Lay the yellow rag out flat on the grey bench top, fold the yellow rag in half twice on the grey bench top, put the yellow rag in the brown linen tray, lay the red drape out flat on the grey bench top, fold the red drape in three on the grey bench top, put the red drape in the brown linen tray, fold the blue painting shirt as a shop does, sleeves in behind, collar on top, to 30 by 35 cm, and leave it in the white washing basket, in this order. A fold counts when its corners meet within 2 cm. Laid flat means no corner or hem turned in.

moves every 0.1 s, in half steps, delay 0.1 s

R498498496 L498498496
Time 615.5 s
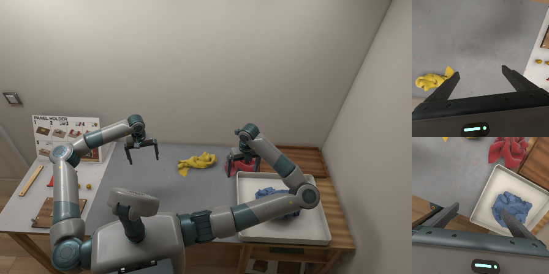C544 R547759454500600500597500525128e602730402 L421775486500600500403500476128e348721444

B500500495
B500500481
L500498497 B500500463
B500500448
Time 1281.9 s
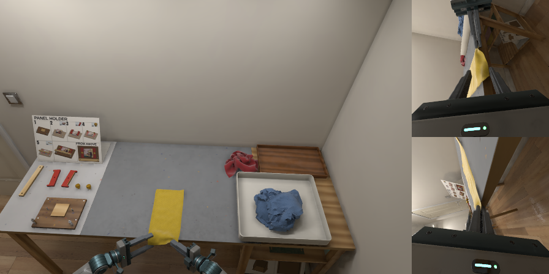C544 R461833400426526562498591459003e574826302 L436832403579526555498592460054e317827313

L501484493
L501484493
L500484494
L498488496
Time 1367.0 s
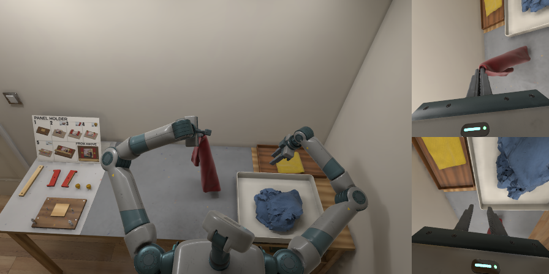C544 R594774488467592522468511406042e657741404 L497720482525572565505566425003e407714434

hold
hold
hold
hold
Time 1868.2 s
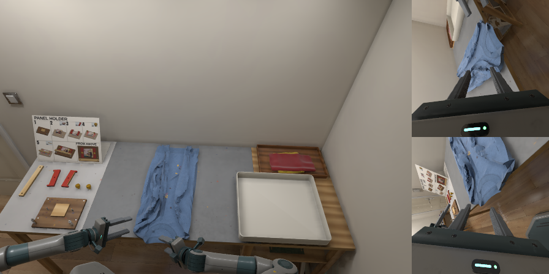C544 R454809387439560553535580451058e578773340 L411805409565553555478582447058e290759339

R519504503510510525500e496590356 L525506466509504484500e508562450
R520506502510510528500e493576359 L528510463509504481500e512580436
R519508503511510529500e489564366 L531512463509504481500e520592424
R519510503511510529500e487554375 L534516463510504480500e530600416
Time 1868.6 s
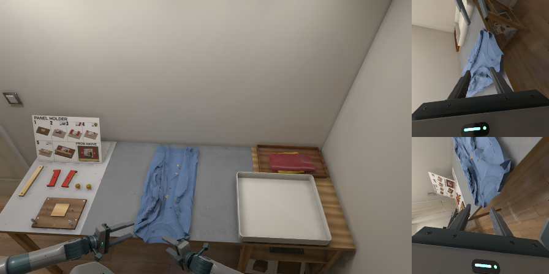C544 R457810388434547559519586453058e578790312 L416807403571542556486587452058e291771329

R520516505511510532500e483544382 L543522458513504480500
R520522505512508535500e479540389 L552530452515502478500
R517538508510506528500e474536406 L550548457512502481500e565612402
R512556511508504518500e467536432 L541566467e565598413
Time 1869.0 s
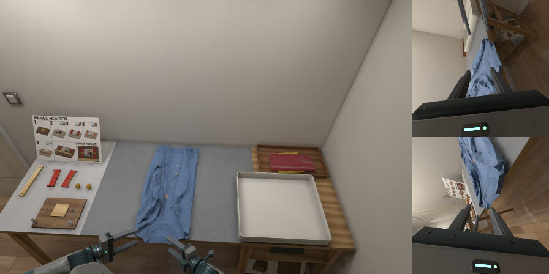C544 R460813389430533563504590457058e576796298 L423811397577531556494590458058e296784319

R506574514e462536455 L529582480
R501588517e460536472 L524590489e554562449
R496582531e462534498 L520584510e553552475
R492566550e462532524 L522568536
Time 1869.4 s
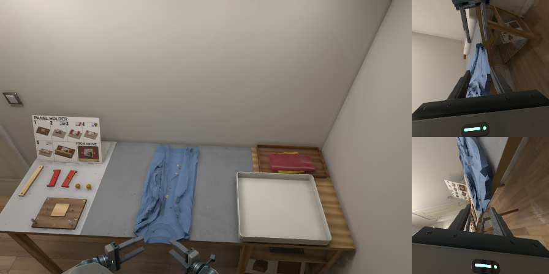C544 R461826392429527565498592460058e569802289 L428826394578527557497591459058e308800305

R494540557 L518544549e541532526
R495520553e478516536 L514524547
R499506534 L507510531
R499498516
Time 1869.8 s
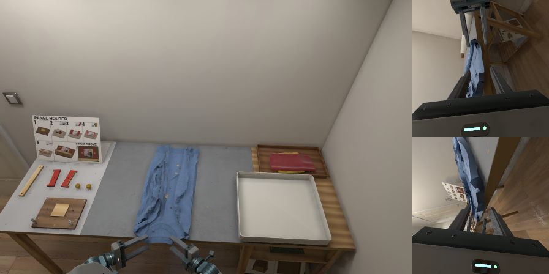C544 R460832401429527565498592460058e565805295 L431832402578527557498591460058e313804309

hold
hold
L500498500
hold
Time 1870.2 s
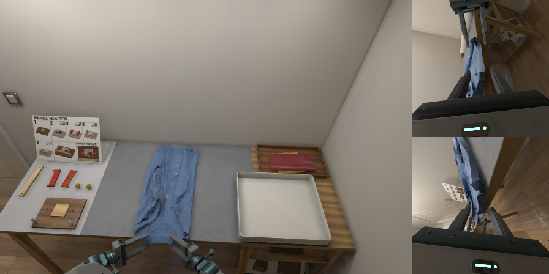C544 R460832401429527565498592460058e565806295 L431832402578527557497591459058e313804310

hold
hold
R499498499 L499500499
R497498497 L497500497
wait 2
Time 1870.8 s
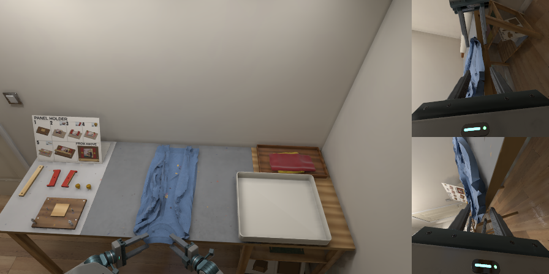C544 R460832401429527565498592460058e565806295 L430832402578527557497591459058e313804310

hold
R499500499499500501484 L500496503501498499484
R498500496 L500496506e507508498
L500496506
R498498496
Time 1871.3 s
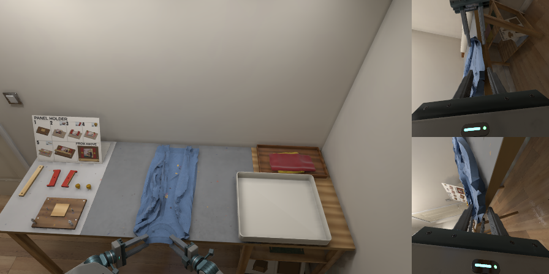C544 R460832401429527565498591459042e565806295 L430832403577527557498592460042e314804310

hold
hold
hold
R501498496501500499482 L501500496500502500482e503502500
R501496493 L503500494
